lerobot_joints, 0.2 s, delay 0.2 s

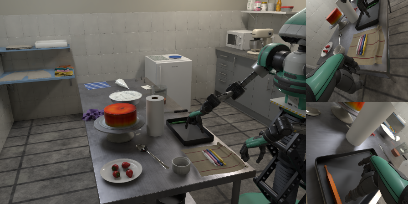R joints 38 21 -44 85 1 -98 86, 543 -187 898, 0 1 -100, 61 -79 -1, 66, tips 15 -8 124, 15 102 125, 7 44 74, -10 40 66, -21 39 60. L joints 17 46 -14 101 70 -71 -37, 468 256 938, 1 0 -100, -60 80 0, 30, tips 15 -24 124, 21 -69 125, 4 -69 125, -13 -70 122, -27 -72 109. Torso joints 355. Base. Camera 1200 1125 1594, -28 -90 -34, -95 30 -1
{"right_j1.pos": 37.6, "right_j2.pos": 20.8, "right_j3.pos": -44.1, "right_j4.pos": 85.4, "right_j5.pos": 1.3, "right_j6.pos": -98.0, "right_j7.pos": 85.7, "right_grip.pos": 68, "right_thumb_x.pos": 15.0, "right_thumb_y.pos": -7.8, "right_thumb_z.pos": 124.4, "right_index_x.pos": 14.6, "right_index_y.pos": 101.5, "right_index_z.pos": 124.8, "right_middle_x.pos": 6.6, "right_middle_y.pos": 43.9, "right_middle_z.pos": 73.9, "right_ring_x.pos": -9.6, "right_ring_y.pos": 39.8, "right_ring_z.pos": 65.8, "right_little_x.pos": -21.0, "right_little_y.pos": 38.8, "right_little_z.pos": 59.7, "left_j1.pos": 16.5, "left_j2.pos": 46.2, "left_j3.pos": -14.0, "left_j4.pos": 101.0, "left_j5.pos": 70.2, "left_j6.pos": -71.1, "left_j7.pos": -36.6, "left_grip.pos": 31, "left_thumb_x.pos": 15.1, "left_thumb_y.pos": -24.1, "left_thumb_z.pos": 124.4, "left_index_x.pos": 21.1, "left_index_y.pos": -69.1, "left_index_z.pos": 125.1, "left_middle_x.pos": 4.0, "left_middle_y.pos": -69.3, "left_middle_z.pos": 125.2, "left_ring_x.pos": -12.5, "left_ring_y.pos": -69.6, "left_ring_z.pos": 121.9, "left_little_x.pos": -27.5, "left_little_y.pos": -72.1, "left_little_z.pos": 108.9, "t1.pos": 355.0, "forward.pos": 0.0, "left.pos": 0.0, "turn_left.pos": 0.0}

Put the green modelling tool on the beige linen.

{"right_j1.pos": 38.5, "right_j2.pos": 22.1, "right_j3.pos": -38.9, "right_j4.pos": 80.0, "right_j5.pos": 0.9, "right_j6.pos": -102.6, "right_j7.pos": 92.9, "right_grip.pos": 68, "right_thumb_x.pos": 15.6, "right_thumb_y.pos": -7.1, "right_thumb_z.pos": 124.2, "right_index_x.pos": 14.6, "right_index_y.pos": 102.1, "right_index_z.pos": 124.4, "right_middle_x.pos": 6.6, "right_middle_y.pos": 44.0, "right_middle_z.pos": 73.6, "right_ring_x.pos": -9.7, "right_ring_y.pos": 39.7, "right_ring_z.pos": 65.7, "right_little_x.pos": -20.8, "right_little_y.pos": 38.7, "right_little_z.pos": 59.7, "left_j1.pos": 16.6, "left_j2.pos": 46.2, "left_j3.pos": -14.0, "left_j4.pos": 101.0, "left_j5.pos": 70.3, "left_j6.pos": -71.2, "left_j7.pos": -36.5, "left_grip.pos": 31, "left_thumb_x.pos": 15.1, "left_thumb_y.pos": -24.2, "left_thumb_z.pos": 124.4, "left_index_x.pos": 21.1, "left_index_y.pos": -69.0, "left_index_z.pos": 125.1, "left_middle_x.pos": 4.0, "left_middle_y.pos": -70.0, "left_middle_z.pos": 125.3, "left_ring_x.pos": -12.7, "left_ring_y.pos": -70.3, "left_ring_z.pos": 122.0, "left_little_x.pos": -27.4, "left_little_y.pos": -72.1, "left_little_z.pos": 108.9, "t1.pos": 354.3, "forward.pos": 0.0, "left.pos": 0.1, "turn_left.pos": 0.0}
